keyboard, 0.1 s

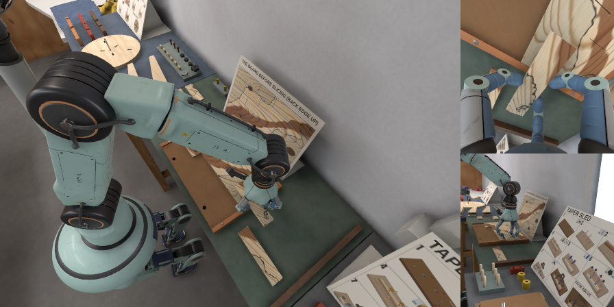R 75 644 237, -4 100 -3, 83 5 56, 42, tips 0 -32 133, 23 16 132, -22 15 132. Base. Camera 693, 0 84 54, 100 0 0

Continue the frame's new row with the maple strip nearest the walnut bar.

> a23 w16 x15
